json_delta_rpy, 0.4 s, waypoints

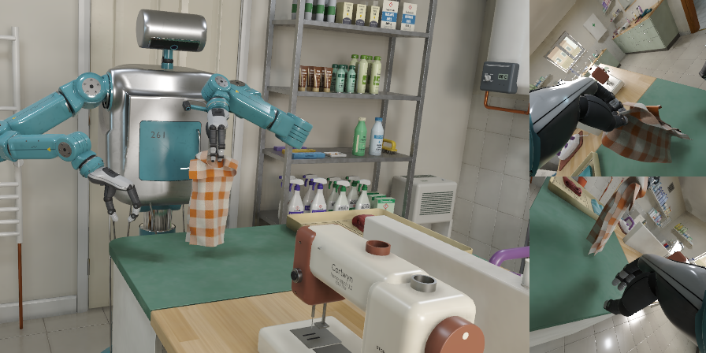R 417 -203 974, 10 14 -98, 60 78 17, 32, tips 15 23 125, 21 70 125, 4 70 125. L 446 32 1136, 19 -3 -98, -96 21 -19, 0, tips 15 -38 125, 22 -53 125, 4 -54 124. Base. Camera 1838 -492 1417, -88 43 -21, 42 90 7

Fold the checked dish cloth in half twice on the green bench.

{"right": {"position": {"x": 0.0, "y": 0.1, "z": -0.6}, "thumb": {"thumb_x": 0.0, "thumb_y": -0.1, "thumb_z": 0.0}, "index": {"index_x": 0.0, "index_y": 0.1, "index_z": 0.0}, "middle": {"middle_x": 0.0, "middle_y": 0.1, "middle_z": 0.0}}, "left": {"position": {"x": 2.2, "y": 32.0, "z": 18.6}, "rotation": {"roll": -0.1, "pitch": 1.4, "yaw": -13.5}, "thumb": {"thumb_x": 1.8, "thumb_y": -16.8, "thumb_z": -6.0}, "index": {"index_x": -1.5, "index_y": 9.5, "index_z": -3.8}, "middle": {"middle_x": 0.4, "middle_y": 2.6, "middle_z": -1.1}}}
